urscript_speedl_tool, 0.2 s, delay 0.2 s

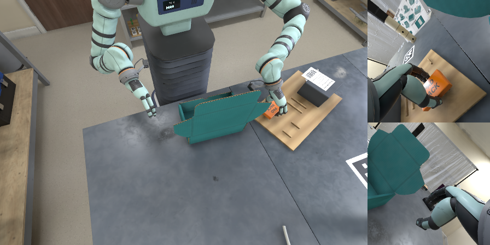R -126 551 344, 23 88 -41, 45 -47 -76, 40, tips 12 13 104, 18 66 105, 3 65 105. L 361 684 428, 6 100 5, -66 0 76, 44, tips 13 -10 105, 17 -67 105, 3 -67 105. Base. Camera 1483, -1 88 47, 100 2 0

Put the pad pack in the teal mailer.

speedl(in_tool([0.000, 0.000, 0.000, 0.00, 0.00, 0.00]), a=5) # right
rq_move(127) # right
set_thumb([0.000, 0.000, 0.000]) # right
set_index([0.000, 0.000, 0.000]) # right
set_middle([0.000, 0.000, 0.000]) # right
speedl(in_tool([0.028, 0.063, -0.107, 0.03, 0.00, 0.24]), a=5) # left
rq_move(161) # left
set_thumb([0.000, 0.000, 0.000]) # left
set_index([0.000, 0.000, 0.000]) # left
set_middle([0.000, 0.000, 0.000]) # left
set_base([0.000, 0.000, 0.00])
